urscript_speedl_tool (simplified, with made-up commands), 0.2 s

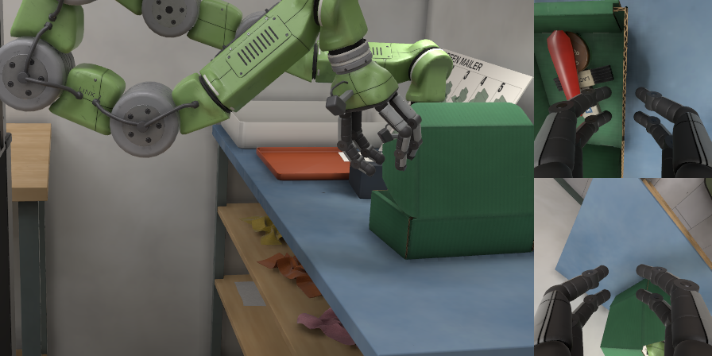R 195 316 1267, 42 91 6, -77 32 54, 35, tips 18 -26 146, 18 25 147, -18 25 146, -18 -26 147. L 314 477 1605, 3 99 -12, -27 12 96, 30, tips 19 23 147, 18 -23 147, -18 -23 147, -18 23 147. Base. Camera 531, 1 27 96, 100 -5 0

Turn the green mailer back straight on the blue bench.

right: speedl(in_tool([0.000, 0.000, 0.000, 0.00, 0.00, 0.00]), a=5)
right: rq_move(184)
right: set_thumb([0.000, 0.000, 0.000])
right: set_index([0.000, 0.000, 0.000])
right: set_middle([0.000, 0.000, 0.000])
right: set_ring([0.000, 0.000, 0.000])
left: speedl(in_tool([0.000, 0.000, 0.000, 0.00, 0.00, 0.00]), a=5)
left: rq_move(207)
left: set_thumb([0.000, -0.020, 0.000])
left: set_index([0.000, 0.021, 0.000])
left: set_middle([0.000, 0.022, 0.000])
left: set_ring([0.000, -0.025, 0.000])
set_base([0.000, 0.000, 0.00])
